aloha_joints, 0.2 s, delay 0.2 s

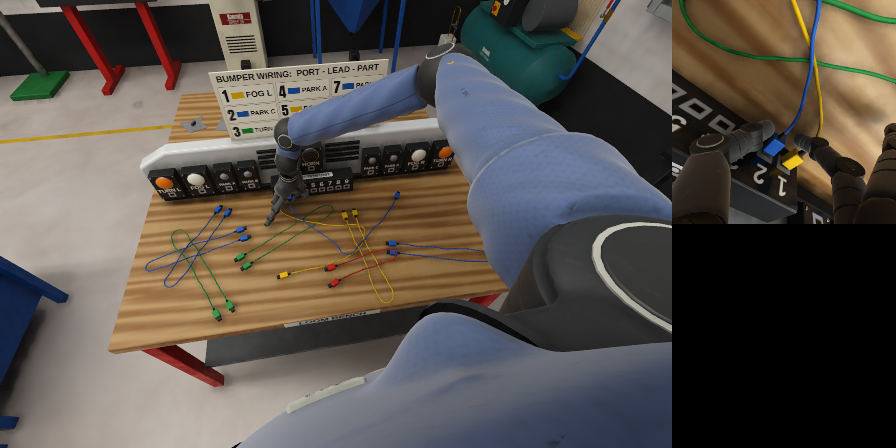R joints 79 37 -112 84 -52 -17 28, 867 -278 886, 24 -1 -97, -28 96 -8, 77, tips 0 -24 176, 15 126 155, -15 24 178. Torso joints 942. Base. Head -30 53. Camera 123 -46 1749, 52 -30 -80, -51 -86 0
[1.386, 0.652, -1.951, 1.469, -0.903, -0.292, 0.496, 0.51, 0.000, -0.024, 0.176, 0.015, 0.126, 0.155, -0.015, 0.024, 0.178, 0.942, 0.000, 0.000, 0.000, -0.532, 0.918]

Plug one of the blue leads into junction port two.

[1.382, 0.646, -1.954, 1.462, -0.904, -0.293, 0.494, 0.50, 0.000, -0.024, 0.176, 0.015, 0.126, 0.155, -0.015, 0.023, 0.179, 0.942, 0.000, 0.000, 0.000, -0.531, 0.918]
